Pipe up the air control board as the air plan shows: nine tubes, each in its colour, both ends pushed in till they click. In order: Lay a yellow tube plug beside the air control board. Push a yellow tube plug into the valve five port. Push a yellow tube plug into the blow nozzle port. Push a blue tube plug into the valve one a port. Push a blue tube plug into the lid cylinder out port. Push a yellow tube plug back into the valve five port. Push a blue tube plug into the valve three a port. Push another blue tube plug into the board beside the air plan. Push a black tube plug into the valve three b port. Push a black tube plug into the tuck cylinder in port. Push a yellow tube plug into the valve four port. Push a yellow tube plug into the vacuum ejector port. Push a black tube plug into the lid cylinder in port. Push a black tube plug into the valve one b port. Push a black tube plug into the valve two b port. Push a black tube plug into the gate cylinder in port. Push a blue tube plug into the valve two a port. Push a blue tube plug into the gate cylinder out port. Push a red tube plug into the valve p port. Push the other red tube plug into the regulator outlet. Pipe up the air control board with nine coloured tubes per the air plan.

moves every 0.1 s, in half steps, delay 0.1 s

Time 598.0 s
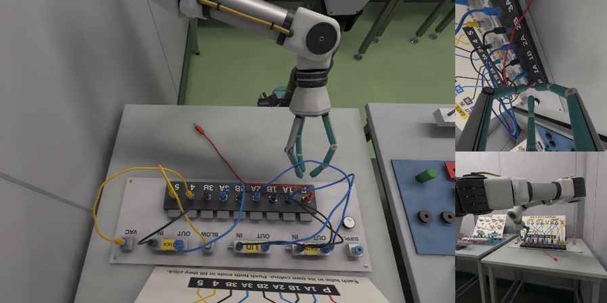C566 R548643303508576435582532548020t500484699i514509700m485509700e463566377

R500494516
R500494516
R500494516e495494511
R502494516
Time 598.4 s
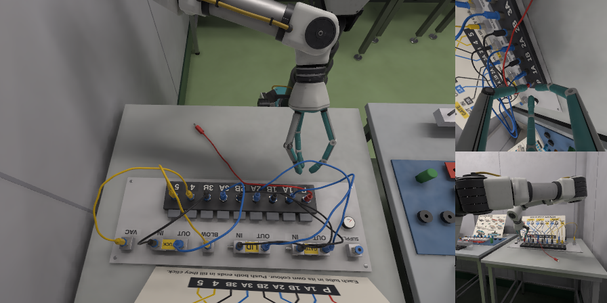C566 R548643306508576435582532548020t500484699i514509700m485509700e462566378

R502494516
R500494518
R500494518
R500494518
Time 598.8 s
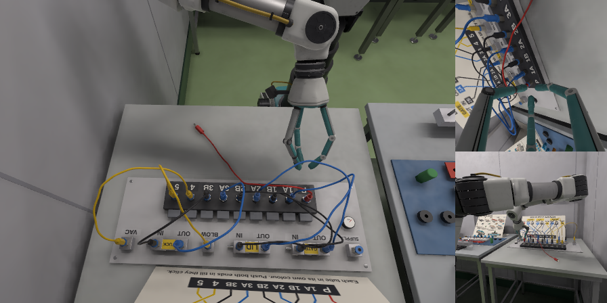C566 R547642308508576435582532548020t500484699i514509700m485509700e461565379

R500494516
R500494516
R500494516
R501494512
